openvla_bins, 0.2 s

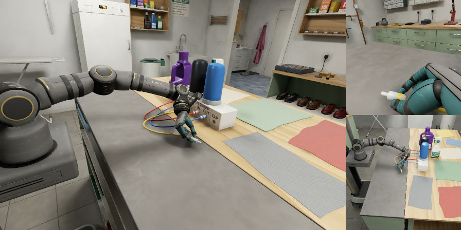R 74 87 657, 55 82 -15, -64 30 -71, 3, tips 14 29 104, 13 51 104, 5 38 53. Base. Camera 1248, 5 -90 -42

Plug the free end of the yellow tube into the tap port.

130 120 128 129 110 119 0 128 128 128 128 128 128 128 128 128 128 128 128
